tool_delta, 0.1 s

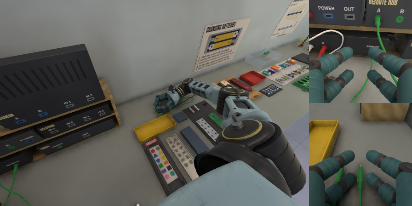R 20 530 478, -82 34 -46, -49 0 87, 14, tips 18 -15 131, 19 15 131, -19 15 131, -19 -15 131. L -497 441 48, -54 31 78, 82 0 57, 19, tips 19 18 131, 19 -18 131, -19 -18 131, -19 18 131. Base. Head -40 46. Camera 1359, 0 72 69, 100 0 0

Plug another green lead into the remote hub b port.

R498500502500500500501t500500500i500500500m500500500r500500500 L500500500500500500499t500499500i500501500m500500500r500500500 B500500500 E501500
